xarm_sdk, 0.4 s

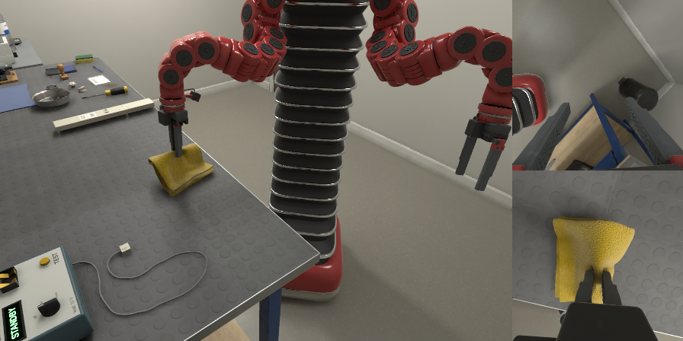R 461 -398 982, 7 -5 -100, -57 -82 1, 12. L 543 370 1033, 24 -7 -97, 97 7 23, 80. Camera 1235 -34 1496, -80 -13 -58, -16 99 0
right.set_servo_cartesian([461.0, -397.6, 982.1, 179.7, -4.9, -35.0])
right.set_gripper_position(126)
left.set_servo_cartesian([542.5, 370.5, 1032.8, 166.6, 4.7, 93.2])
left.set_gripper_position(850)

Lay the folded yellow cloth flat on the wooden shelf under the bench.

right.set_servo_cartesian([474.4, -406.7, 1009.3, 178.7, -8.3, -27.8])
right.set_gripper_position(78)
left.set_servo_cartesian([542.7, 370.2, 1032.7, 166.6, 4.7, 93.2])
